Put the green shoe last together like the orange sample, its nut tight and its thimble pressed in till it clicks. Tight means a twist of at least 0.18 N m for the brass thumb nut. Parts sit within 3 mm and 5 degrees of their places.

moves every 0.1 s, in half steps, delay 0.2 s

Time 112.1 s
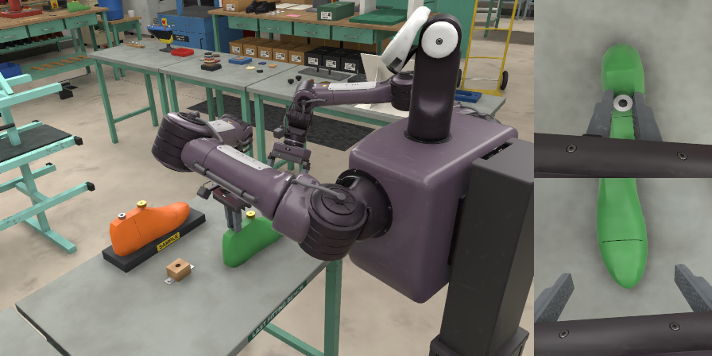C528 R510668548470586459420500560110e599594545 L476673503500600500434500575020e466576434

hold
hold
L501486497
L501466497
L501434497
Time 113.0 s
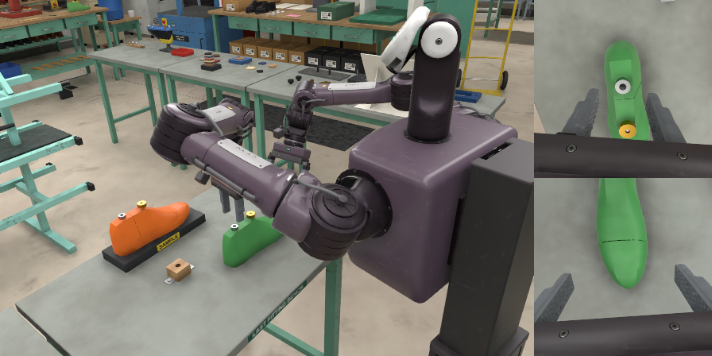C528 R510668548470586459420500560110e599594545 L476660503500600500434500575050e467570431

hold
L499498498
hold
hold
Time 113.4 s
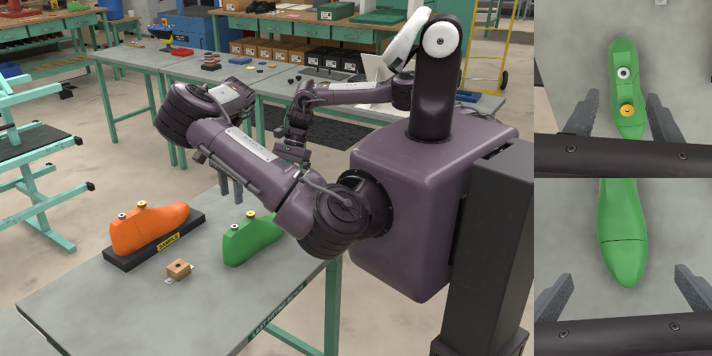C528 R510668548470586459420500560110e599594545 L476649503500600500434500575050e470562430

hold
hold
hold
hold
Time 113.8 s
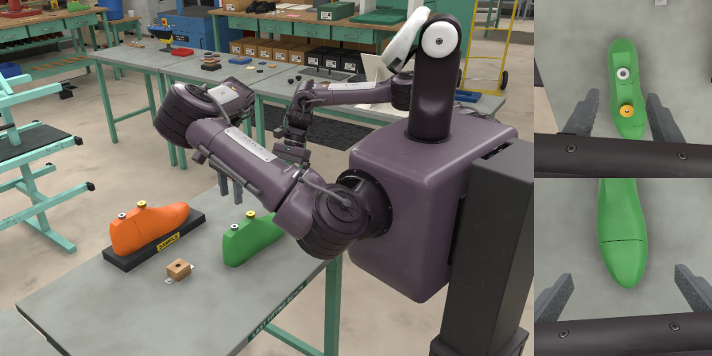C528 R510668548470586459420500560110e599594545 L476649503500600500434500575050e470562430

hold
hold
hold
hold
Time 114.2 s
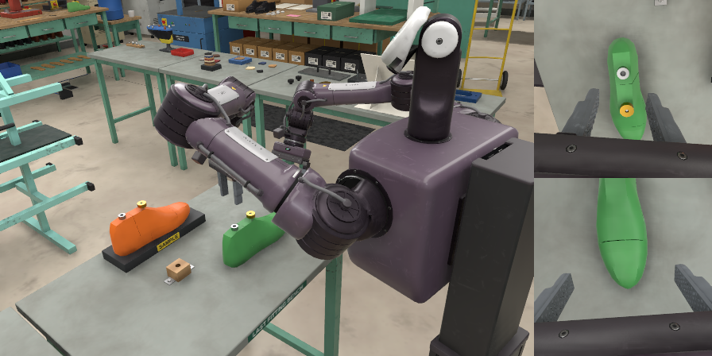C528 R510668548470586459420500560110e599594545 L476649503500600500434500575050e470562430

hold
hold
hold
hold
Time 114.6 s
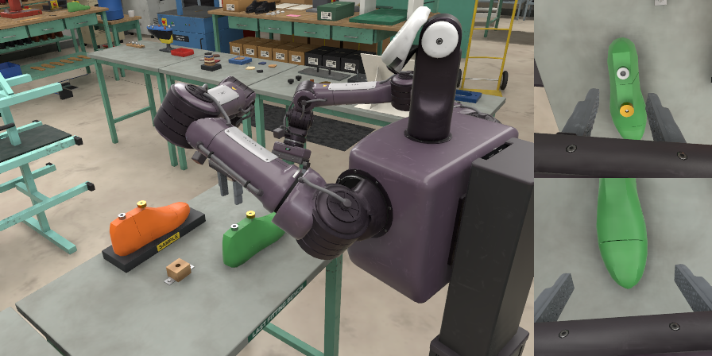C528 R510668548470586459420500560110e599594545 L476649503500600500434500575050e470562430

done
